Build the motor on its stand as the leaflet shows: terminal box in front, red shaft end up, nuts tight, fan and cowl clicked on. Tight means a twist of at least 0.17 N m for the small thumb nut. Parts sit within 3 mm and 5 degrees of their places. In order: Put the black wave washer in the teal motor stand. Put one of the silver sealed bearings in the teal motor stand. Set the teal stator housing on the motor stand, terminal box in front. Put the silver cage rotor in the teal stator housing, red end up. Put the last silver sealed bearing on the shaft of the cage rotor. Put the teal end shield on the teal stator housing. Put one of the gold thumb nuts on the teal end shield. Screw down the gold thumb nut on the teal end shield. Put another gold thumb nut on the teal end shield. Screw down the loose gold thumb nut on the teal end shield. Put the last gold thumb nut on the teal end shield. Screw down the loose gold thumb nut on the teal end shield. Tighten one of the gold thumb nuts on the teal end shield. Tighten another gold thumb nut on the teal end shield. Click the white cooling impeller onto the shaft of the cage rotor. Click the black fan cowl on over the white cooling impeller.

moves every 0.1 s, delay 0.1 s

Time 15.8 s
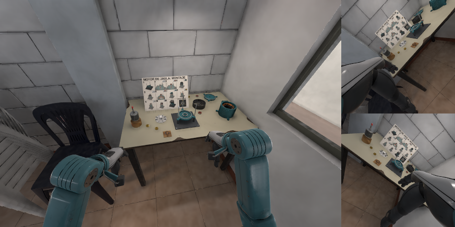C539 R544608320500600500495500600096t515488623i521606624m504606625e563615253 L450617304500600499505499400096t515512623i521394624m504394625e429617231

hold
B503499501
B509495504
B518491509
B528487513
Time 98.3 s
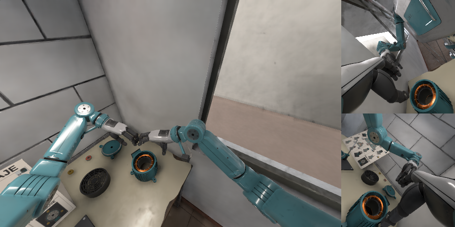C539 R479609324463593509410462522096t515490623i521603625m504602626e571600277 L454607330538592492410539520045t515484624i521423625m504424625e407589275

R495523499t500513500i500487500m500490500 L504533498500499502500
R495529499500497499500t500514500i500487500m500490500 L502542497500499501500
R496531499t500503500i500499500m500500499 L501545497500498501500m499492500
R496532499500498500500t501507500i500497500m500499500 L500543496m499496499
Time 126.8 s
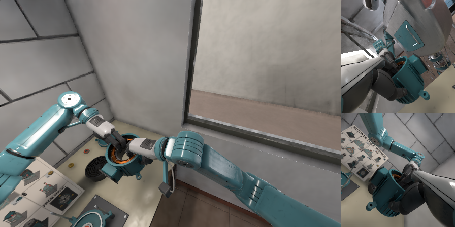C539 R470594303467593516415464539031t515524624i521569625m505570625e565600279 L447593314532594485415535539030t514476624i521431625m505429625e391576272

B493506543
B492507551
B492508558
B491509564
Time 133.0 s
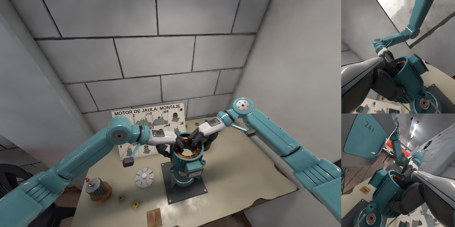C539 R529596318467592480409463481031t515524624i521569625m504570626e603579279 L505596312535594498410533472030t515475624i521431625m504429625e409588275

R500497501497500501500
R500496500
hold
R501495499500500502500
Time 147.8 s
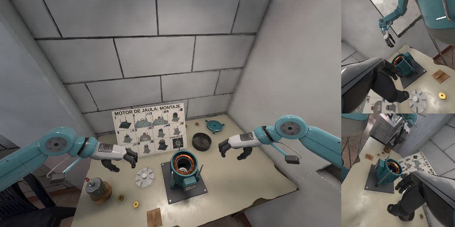C539 R566608315501600500405500531045t515517624i521577626m504577625e629563252 L454605302514599498404513476045t515484624i521423626m504424625e375570249

L448502489501502508500
L449502489501501507500
L452502490501501506500
L460504492500501506500
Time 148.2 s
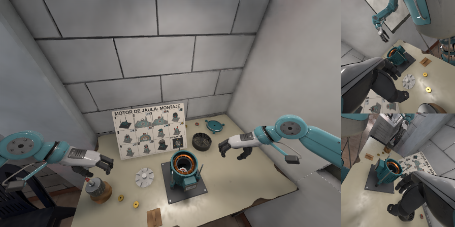C539 R566608315501600500405500531045t515517624i521577626m504577625e629563252 L432606298504600500402504478045t515484624i521423626m504423625e367553237

L471506494500501505500
L483507497
L493507499
L498505499
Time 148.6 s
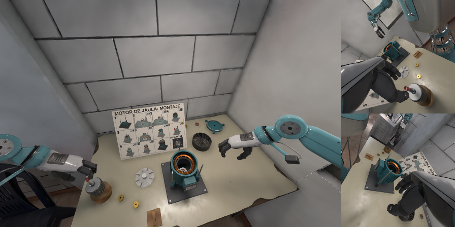C539 R566608315501600500405501531045t515517624i521577626m504577625e629563252 L419608295498600501402498480045t515484624i521423626m504424625e365540232

hold
hold
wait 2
Lt500502500i500496500m500498500
Lt500510501i501487501m500491501
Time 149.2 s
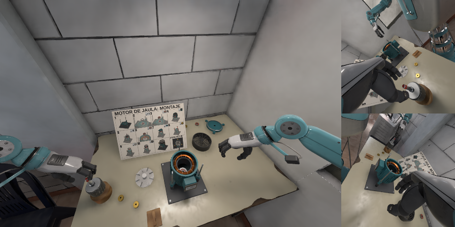C539 R566607315501600500405501531045t515517624i521577626m504577625e629563252 L418609295497600501402498480045t515484624i521423626m504424625e365541232

Lt500520500i502479500m501481501
Lt500524499i502480499m502476500
Lt501519498i502484498m502480499
hold
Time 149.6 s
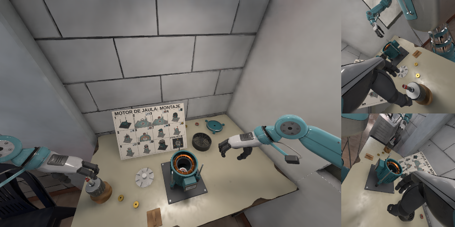C539 R566608315501600500405501531045t515517624i521577626m504577625e629563252 L418609295497600501402498480083t515502625i523403626m505405627e365541232

Lt500504499
hold
hold
L500507501t500498501i500505501m500502500
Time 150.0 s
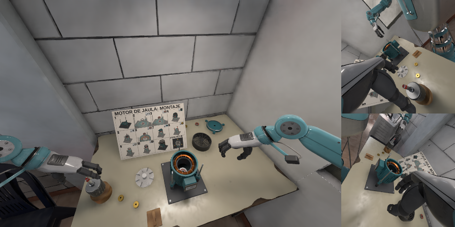C539 R566608315501600500405501531045t515517624i521577626m504577625e629563252 L418609295497600501402498480096t515513623i524394624m506394626e365541232

L500515502t500492502i500508501m500507500
L500525503t500489502m500511500
L500533504500500499500t500493501i500505500m500504500
L500533503t500496500i500504500m500504500
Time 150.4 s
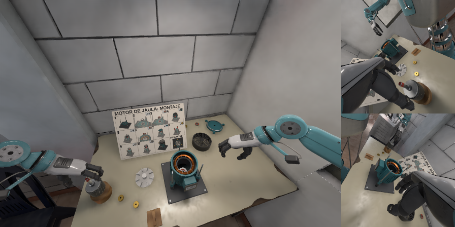C539 R566608315501600500405501531045t515517624i521577626m504577625e629563252 L418617296498600501402498480086t515504625i524402625m506403626e365546233

L500529502t500502500i500501500m500501500
L500525501t500492501i500504501m500506500
L500523500t500499500i500501500m500502500
L500517499t500495501i500503501m500502500
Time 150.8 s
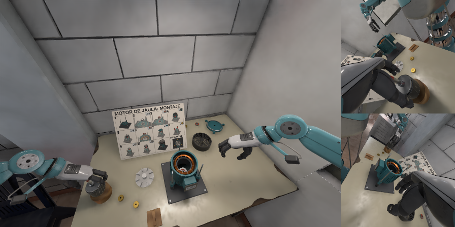C539 R566607315501600500405501531045t515517624i521577626m504577625e629563252 L418629297499600501402499480078t515500626i524406626m506406626e367556234

L500511499t500485500i500509500m500508499
L500505500t500503500i500499500m501500500
Lt500495500i500502500m500503500
Lt500509498i500494499m500495500
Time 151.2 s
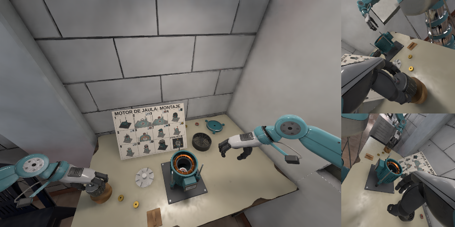C539 R566608315501600500405501531045t515517624i521577626m504577625e629563252 L418633297498600501402499480070t515495626i524410626m507410625e368559234

hold
Lm500496500
hold
Lt500501500
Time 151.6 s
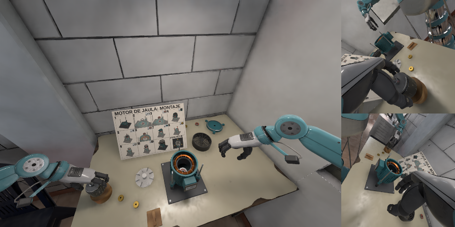C539 R566608315501600500405501531045t515517624i521577626m504577625e629563252 L418633297498600501402499480079t515500624i524406625m506406625e368559234

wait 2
Lt500495500i500506500m500505500
hold
Lt500495500i500506500m500505500
Lt500495500i500506500m500505500
Lt500495500i500505500m500505500
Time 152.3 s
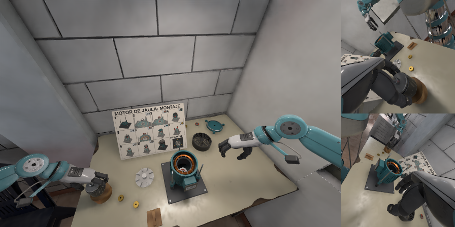C539 R566608315501600500405501531045t515517624i521577626m504577625e629563252 L418633297498600501402499480070t515496624i524412625m506410625e368559234

Lt500495500i500505500m500505500
Lt500495500i500505500m500505500
Lt500495500i501500500m500500499
Lt500495500i500499500m500499500
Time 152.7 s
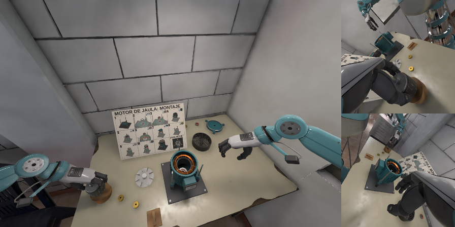C539 R566608315501600500405501531045t515517624i521577626m504577625e629563252 L418633297498600501402499480059t515491624i524417625m506416625e368559234

Lt500495500i500503500m500503500
Lt501481497i499511499m500511498
Lt502468493i498519498m500518496
Lt503463490i498520497m500519495
Lt503462490i498521497m499521495
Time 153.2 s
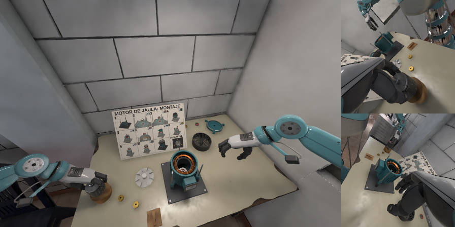C539 R566607315501600500405501531045t515517624i521577626m504577625e629563252 L418633296498600501402499480053t515486624i524419625m507417625e368559234

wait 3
L499497500
L499493500
L500486501
L501477501
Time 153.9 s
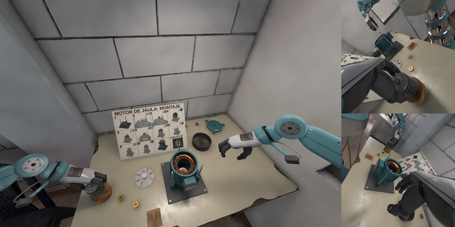C539 R566608315501600500405501531045t515517624i521577626m504577625e629563252 L418633296498600500402498480053t515487625i524419625m505418625e368559234

L502469501
L505461501
L512459502
L520460503
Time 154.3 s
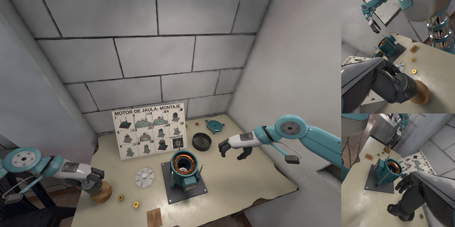C539 R564610316501600500405501530045t515517624i521577626m504577625e628566253 L417624296498600501402498479053t516487625i524420626m505418625e365554232

L528466505
L534471507
L538475507
L539476508e512526527
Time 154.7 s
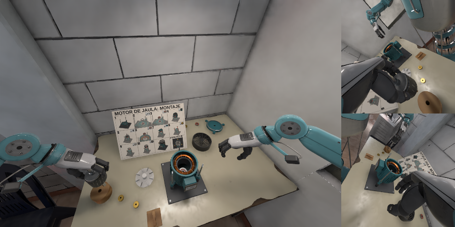C539 R566607315501600500405501531045t515517624i521577626m504577625e629563252 L430609298498600501402498480053t516487625i524420626m505418625e367555238

L540477508e515524532
L540476508e518522535
L540477507e521519537
L540477507e523515538
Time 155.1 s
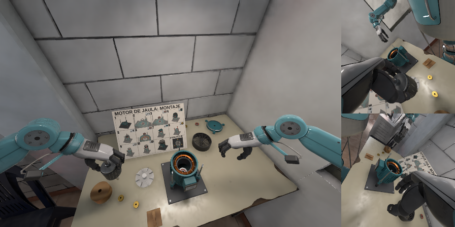C539 R566608315501600500405501531045t515517624i521577626m504577625e629563252 L446600302498600500402498480053t516487625i524420626m505418625e374566250

L539477508t502461489m501519495e525512539
L539476508e527508539
L539476507e529504539
L539476506500501499500e531500538
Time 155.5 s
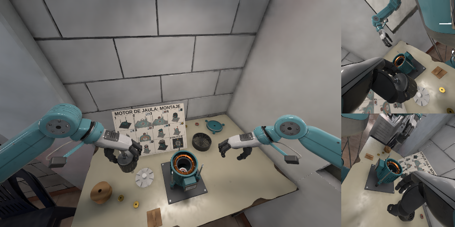C539 R566608315501600500405501531045t515517624i521577626m504577625e629564252 L463592305498600500402498480053t515487625i524420626m506418625e385572267

L540478507e532497536
L541480508
L542483508
L542486508
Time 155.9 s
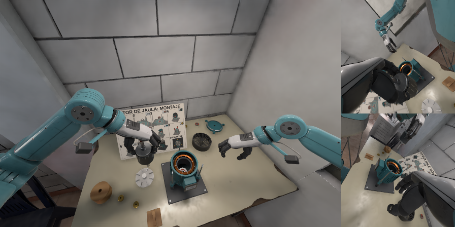C539 R566608315501600500405501531045t515517624i521577626m504577625e629564252 L480584308498600500402499480053t515487625i524420626m507418625e399571282

L543489508
L543493508
L543498508
L542502509
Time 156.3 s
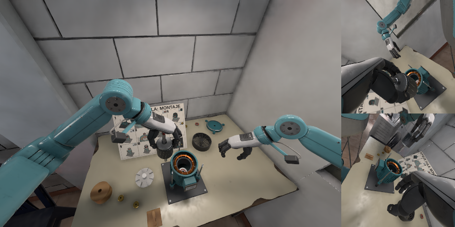C539 R566608315501600500405501531045t515517624i521577626m504577625e629564252 L498581311498600500402498480053t515487625i524420626m507418625e416569292

L537511507
L530520506
L520530503
L511535502
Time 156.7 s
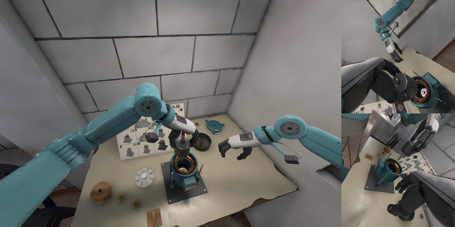C539 R566608315501600500405501531045t515517624i521577626m504577625e629564252 L514587315498600500402498480053t515487625i524420626m507418625e428570295

L503536501
L499532500
L499526499
L500519500
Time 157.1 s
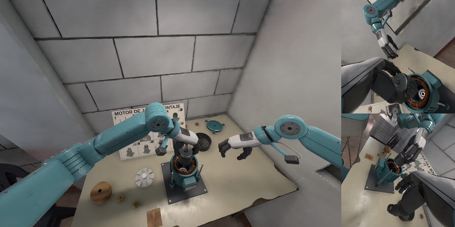C539 R566608315501600500405501531045t515517624i521577626m504577625e629564252 L517602315499600500402499480053t515487625i524420626m507418625e429578291

L500511500
L499505499
L500501499
hold
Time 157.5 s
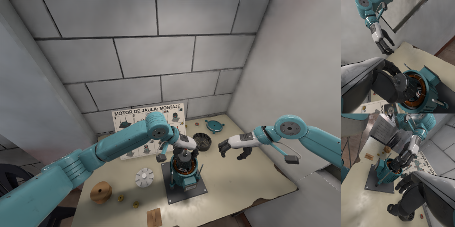C539 R566608315501600500405501531045t515517624i521577626m504577625e629564252 L516609315499600500402499480053t515487625i524420626m507418625e428581289

hold
hold
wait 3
L500495499t504461489
hold
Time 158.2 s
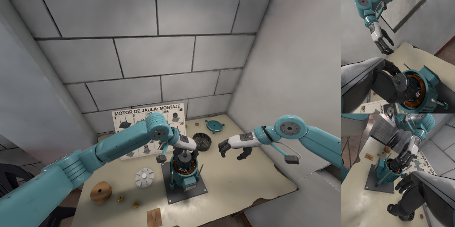C539 R566608315501600500405501531045t515517624i521577626m504577625e629564252 L517610315499600500402499480053t515487625i524420626m507418625e428581289

hold
hold
L500498500
L500500500
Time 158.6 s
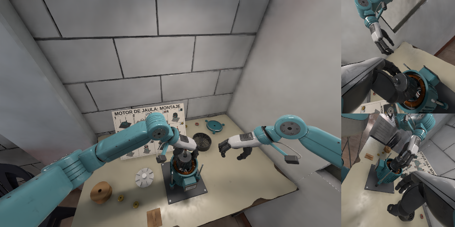C539 R566608315501600500405501531045t515517624i521577626m504577625e629564252 L517610315499600500402499480053t515487625i524420626m507418625e428581289

L500502499
L500502499
L500502500
L500501500
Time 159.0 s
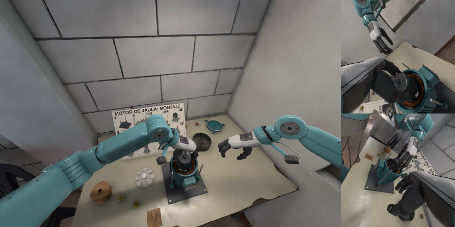C539 R566608315501600500405501531045t515517624i521577626m504577625e629564252 L517612315499600500402499480053t515487625i524420626m507418625e428582288

L500501499
L500502499
L500502499
L500502500
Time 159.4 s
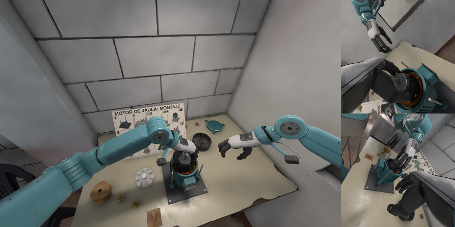C539 R566608315501600500405501531045t515517624i521577626m504577625e629564252 L516614315499600500402499480053t515487625i524420626m507418625e428583288

L499502500
L499502500
L500502499
L500503499
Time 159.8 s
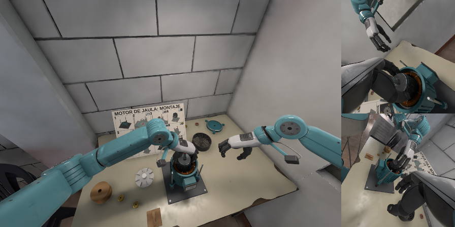C539 R566608315501600500405501531045t515517624i521577626m504577625e629564252 L516616315499600500402499480053t515487625i524420626m507418625e428584287

L499505499
L500503500
L500502499
L500502499
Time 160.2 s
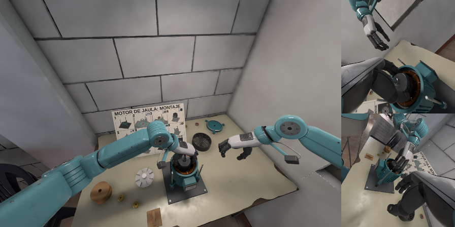C539 R566608315501600500405501531045t515517624i521577626m504577625e629564252 L516619315499600500402499480053t515487625i524420626m507418625e428585286

L499502499
L499502499
L499502499
L499502499
